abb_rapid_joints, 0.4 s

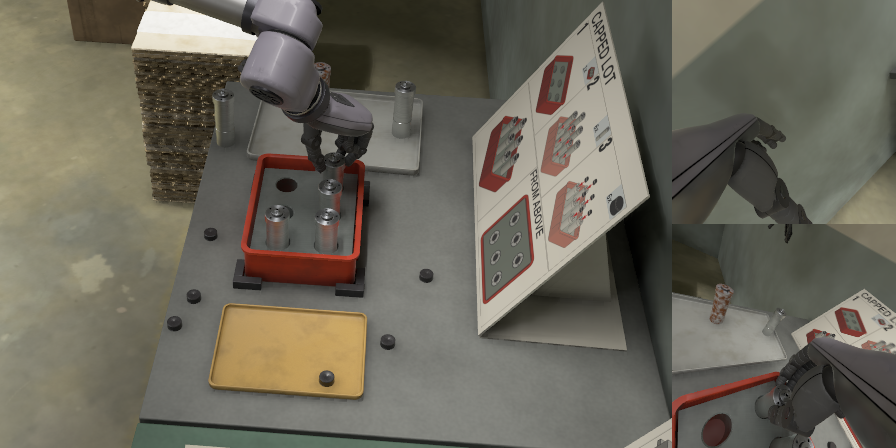R joints 3 25 78 59 -63 -66, 429 -369 916, 0 0 -100, 63 77 0, 25, tips 15 26 124, 22 65 125, 5 66 126, -12 43 56, -28 40 51. L joints 21 19 73 22 -58 -7, 592 425 1035, 0 0 -100, -100 0 0, 96, tips 15 12 123, 26 -105 124, 5 -106 125, -16 -106 122, -40 -102 103. Torso joints 705. Base. Camera 647 -1364 1751, -15 71 -69, 97 24 4
T_ROB_R: MoveAbsJ [2.5,25.1,78.1,59.2,-63.1,-66.4], vmax, fine, tool0;
T_ROB_R: g_MoveTo 24.8;
T_ROB_R: Set_thumb [15.5,25.6,124.3];
T_ROB_R: Set_index [22.0,64.7,125.2];
T_ROB_R: Set_middle [5.0,66.0,125.9];
T_ROB_R: Set_ring [-11.8,42.6,55.6];
T_ROB_R: Set_little [-27.7,40.0,50.8];
T_ROB_L: MoveAbsJ [21.3,19.5,72.9,22.1,-58.3,-6.6], vmax, fine, tool0;
T_ROB_L: g_MoveTo 96.0;
T_ROB_L: Set_thumb [15.0,12.0,123.1];
T_ROB_L: Set_index [25.9,-105.4,124.4];
T_ROB_L: Set_middle [5.0,-106.2,125.3];
T_ROB_L: Set_ring [-16.1,-106.3,121.7];
T_ROB_L: Set_little [-39.7,-102.0,103.2];
Set_torso [705.1];
Set_base [0.0,0.0,0.0];

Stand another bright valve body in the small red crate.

T_ROB_R: MoveAbsJ [2.5,25.7,78.9,59.9,-64.5,-67.1], vmax, fine, tool0;
T_ROB_R: g_MoveTo 27.5;
T_ROB_R: Set_thumb [15.5,24.6,124.3];
T_ROB_R: Set_index [22.1,66.7,125.2];
T_ROB_R: Set_middle [5.0,67.0,125.9];
T_ROB_R: Set_ring [-11.6,42.7,55.5];
T_ROB_R: Set_little [-27.3,39.2,51.5];
Set_base [0.0,-0.2,0.0];
